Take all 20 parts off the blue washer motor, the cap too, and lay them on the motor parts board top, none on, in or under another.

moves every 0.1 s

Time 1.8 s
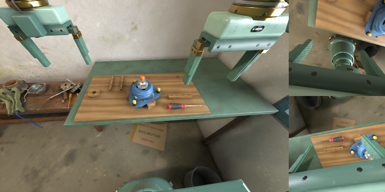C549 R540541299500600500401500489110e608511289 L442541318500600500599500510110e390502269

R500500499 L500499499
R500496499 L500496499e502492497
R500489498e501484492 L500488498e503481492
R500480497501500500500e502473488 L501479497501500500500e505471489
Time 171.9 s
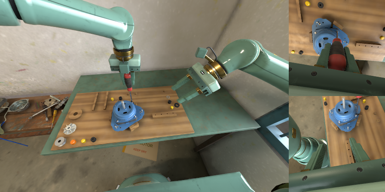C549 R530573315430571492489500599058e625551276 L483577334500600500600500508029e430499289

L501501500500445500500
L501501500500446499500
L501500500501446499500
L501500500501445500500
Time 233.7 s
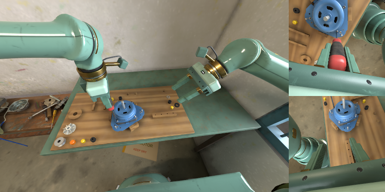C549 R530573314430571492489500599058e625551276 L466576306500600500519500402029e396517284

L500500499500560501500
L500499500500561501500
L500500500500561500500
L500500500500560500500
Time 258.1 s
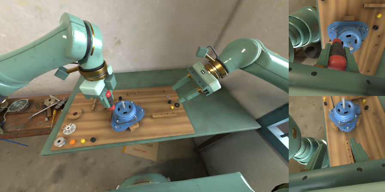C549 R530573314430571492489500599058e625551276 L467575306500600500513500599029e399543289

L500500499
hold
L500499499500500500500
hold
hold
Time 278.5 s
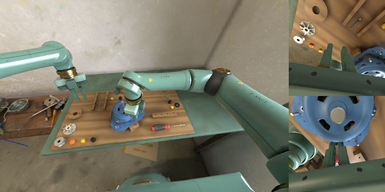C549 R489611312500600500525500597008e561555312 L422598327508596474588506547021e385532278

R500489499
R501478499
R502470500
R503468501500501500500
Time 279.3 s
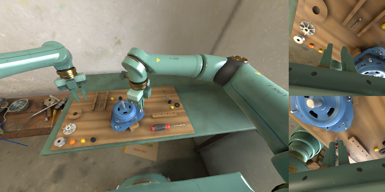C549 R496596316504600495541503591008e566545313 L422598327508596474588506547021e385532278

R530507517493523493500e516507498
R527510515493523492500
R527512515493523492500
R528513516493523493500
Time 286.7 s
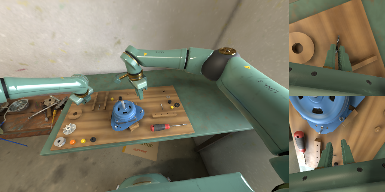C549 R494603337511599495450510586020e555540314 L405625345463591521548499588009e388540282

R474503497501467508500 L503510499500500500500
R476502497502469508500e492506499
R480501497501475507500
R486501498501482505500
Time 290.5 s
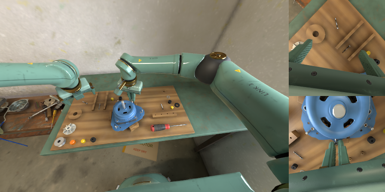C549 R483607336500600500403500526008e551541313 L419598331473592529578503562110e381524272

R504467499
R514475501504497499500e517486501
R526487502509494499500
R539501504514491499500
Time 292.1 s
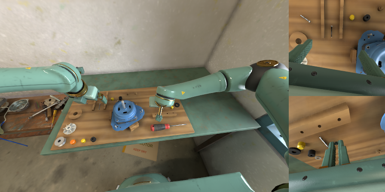C549 R520623336499591542400500497008e588547308 L438599327498595532599508485110e379528272

R500518496 L526501492495533500500
R500509497 L526500491496533500500
L526500490496533500500
L526501490496534501500
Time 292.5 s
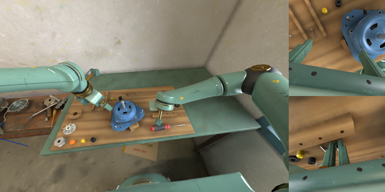C549 R520628334499591542400500497008e587549308 L447599323510596525583506445110e381530274

L525501491496534501500
L524500490496533500500
L523500490496531500500
L518500492497525500500
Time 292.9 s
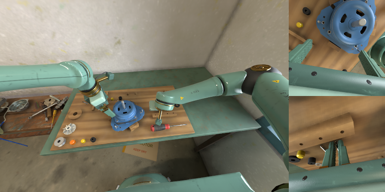C549 R520628334499591542400500497008e587549308 L459599318519598511542502409110e385532278

L513500494498518500500
L506500497499509500500
L502500499
hold
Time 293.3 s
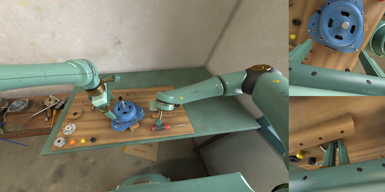C549 R520628334499591542400500497008e587549308 L462600317520598505526500404110e388533281

hold
R500500499500500500515
R500500499500500500513
hold
hold
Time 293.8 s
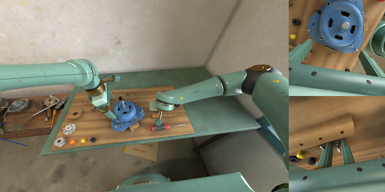C549 R520628334499591542400500497021e587549308 L462600317520598505527500404110e388533281

R501494500
R501485500
R498476499499502501540
R493471497496506503540
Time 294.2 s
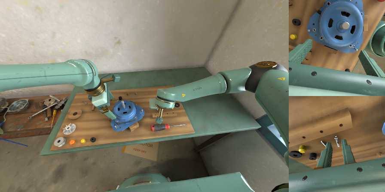C549 R520624334499591542400499498023e588546308 L462600317520598505527500404110e388533281

R488472495492512505540
R484475494487518509540
R481478492484523511532
R479479492484524512500
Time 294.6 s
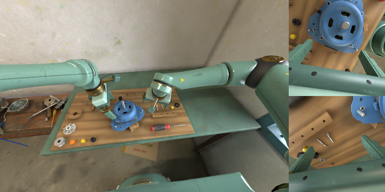C549 R514613332496596529402490520110e586543309 L462600317520598505527500404110e388533281

R478480492484524512500
R478482492483524512500
R479485493483524512500
R478487493484524513500
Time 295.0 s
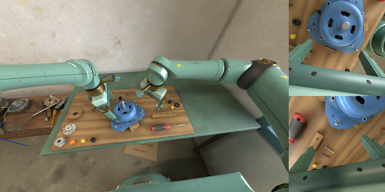C549 R505605329486599508419484556109e584546309 L462600317520598505527500404110e388533281

R477489493484524513500
R476490493484524512500
R476492494484523512500
R476495494485523512500e496527495
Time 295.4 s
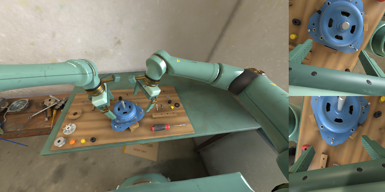C549 R494600326466593492452490587109e582554309 L462600317520598505527500404110e388533281

R480497495487520510500
R485498496490515508500
R491498498494509505500
R496499499
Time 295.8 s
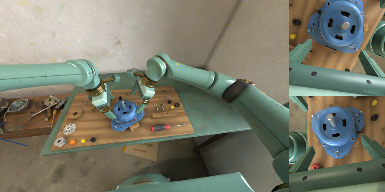C549 R487599324452587487474500597109e581562307 L462600317520598505527500404110e388533281

R499500499500501501500
hold
hold
R497507498 L504507501
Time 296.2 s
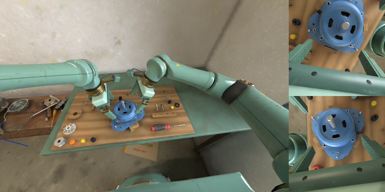C549 R486599324451587488475500597109e581563307 L462600317520598505527500404110e388533281

R493516497 L507515503500501500500
R491523497 L507522504
R492525497 L506523503e508510507
R494520498 L505519500
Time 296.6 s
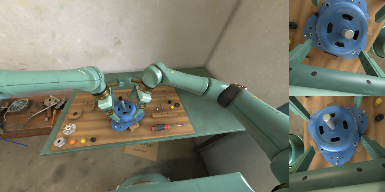C549 R483608323452587487475500597109e578567306 L465608318520598505526499403110e391538283

R498514498 L503513500
R500507499
L500502499
hold
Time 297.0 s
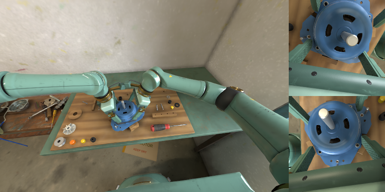C549 R483612323452587487475500597109e577569305 L466612318520598505526500403110e392539284

hold
R500499500500500500494 L500499500500500500494
hold
R500499500500500500494 L500499500500500500494
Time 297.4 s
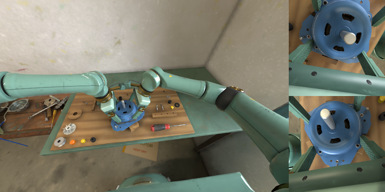C549 R483612323452587487475500597103e577569305 L466612318520598505526500403104e391539284

hold
R499500498500500500494 L500499502501499500494
hold
R499500497500499500494 L500499501501499500494
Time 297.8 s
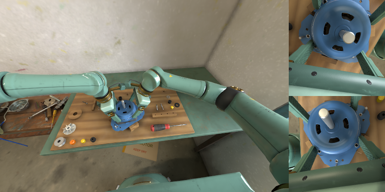C549 R483612323452587489476499597097e577569305 L466612318520598505525499403100e391539284

hold
hold
R499500497499499500504 L501499502
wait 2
R497493497 L502492502
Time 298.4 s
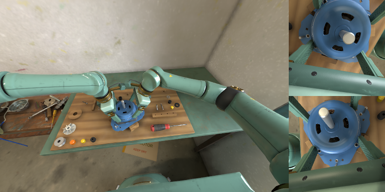C549 R483612323452587488476500597096e578569305 L466612318520598504526499403100e391539284

R496484497 L503483502
R496475496 L504474502
R497471496 L504469502
R497468496499499502504 L504467502
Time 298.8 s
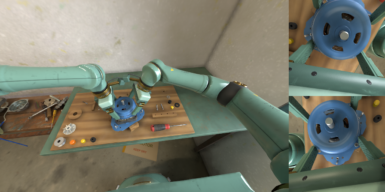C549 R483603323453587489476499597096e577564307 L466603318518598504526499403100e391534284

R496468496 L503466502
R496468496499499501500 L503466502
R497469496 L504466502
R499473498 L506470504
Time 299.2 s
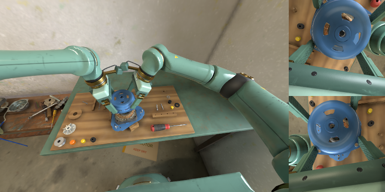C549 R483589324452587489476499597095e577557309 L466590318518598504525500403099e391526282

R502478501 L509476507
R507486507 L514484513
R513493513 L520491520
R519497521 L526495527
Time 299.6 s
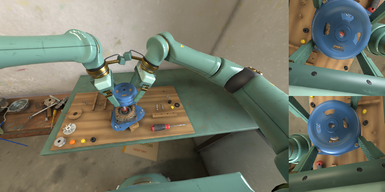C549 R487583328452587489476499597095e580552310 L470583323518598504525499403099e396523286

R523500525 L531498532
R525504527 L533502534
R525509527 L533507534502499498500
R523517526e506508497 L531514532
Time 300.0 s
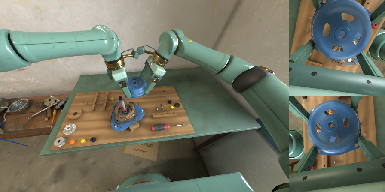C549 R499584341452587489476499597095e585551308 L482585336518598503525498403099e411525294

R521524524499499501500 L529520530
R520528522 L528524528
R519529520 L527526527
R518530520 L527527527
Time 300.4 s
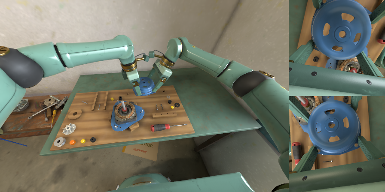C549 R510595353452587488476500597095e587554307 L493596347519598503525498403099e426534299

R517530520 L526528527
R515531518 L524528524
R513531515 L521528521
R507532509 L516529516
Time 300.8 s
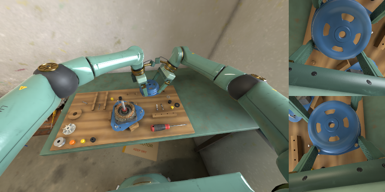C549 R519608362452587488476500597095e584558307 L501609356519598503525498403099e443545300

R502533504499500501500 L511530510
R498531499 L507528505
R496528497 L505525503
R495521496499499501504 L504519502e510508497
